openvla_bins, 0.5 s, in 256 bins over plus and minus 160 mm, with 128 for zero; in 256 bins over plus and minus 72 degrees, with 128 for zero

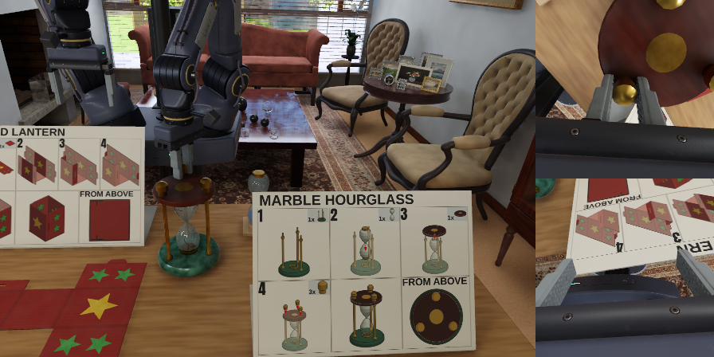R -421 -183 895, -4 89 46, -100 -4 0, 110. L -196 -18 892, -3 89 46, -51 38 -77, 24. Base. Camera 615, 3 -89 -46

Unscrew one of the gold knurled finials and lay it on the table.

128 128 128 128 128 128 255 128 128 128 132 46 85 0 128 128 128
